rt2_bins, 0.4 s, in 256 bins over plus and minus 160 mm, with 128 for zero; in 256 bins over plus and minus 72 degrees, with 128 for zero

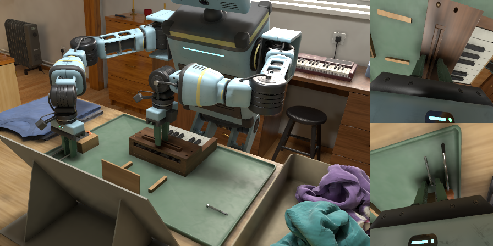R 601 -247 19, -1 0 -100, -1 -100 0, 20. L 450 24 94, 0 0 -100, -100 0 0, 31. Base. Camera 1267 585 649, -77 -45 -44, -53 85 5

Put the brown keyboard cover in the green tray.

0 128 128 128 128 128 128 207 128 128 125 128 128 128 184 128 128 128
